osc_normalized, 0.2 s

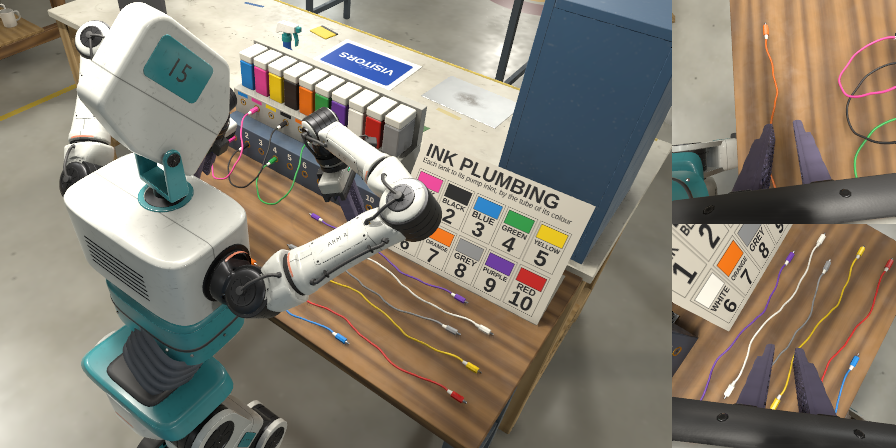R 387 -236 189, 14 -34 -93, -93 -36 0, 26. L 309 193 170, -1 37 -93, 100 3 0, 26. Base. Camera -415 -731 1071, 60 42 -69, 60 -80 3

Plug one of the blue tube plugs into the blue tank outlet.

[0.000, 0.000, 0.000, 0.000, 0.000, 0.000, 0.60, 0.000, 0.000, 0.000, 0.000, 0.000, 0.000, 0.60, 0.000, 0.000, -0.074]
